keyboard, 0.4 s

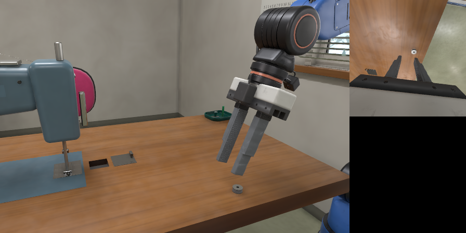R 119 242 458, -32 94 -13, 38 1 -93, 45. Camera 299, 1 30 95, 100 -2 0

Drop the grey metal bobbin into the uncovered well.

> d17 s10
